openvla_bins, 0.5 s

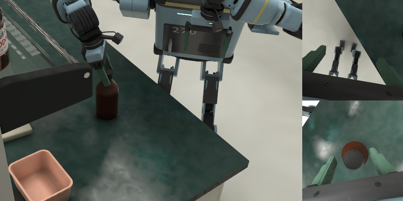R -140 -83 1471, 27 73 62, -2 65 -76, 72. L 169 -163 1442, -7 76 65, -99 -13 4, 110. Camera 1067, 7 -76 -65

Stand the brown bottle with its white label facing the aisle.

128 128 128 128 128 128 35 128 128 128 128 128 128 255
